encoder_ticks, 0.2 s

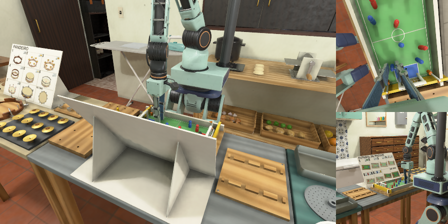R joints 26 25 19 138 -25 19 -74, 346 -47 866, 0 0 -100, 100 -1 0, 22. Torso joints 380. Base. Camera 960 274 1296, -79 -36 -50, -42 91 1
2348,2337,2269,3620,1759,2266,1204,22,380,0,0,2048

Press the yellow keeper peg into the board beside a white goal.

2374,2314,2294,3622,1779,2288,1184,22,380,0,0,2048
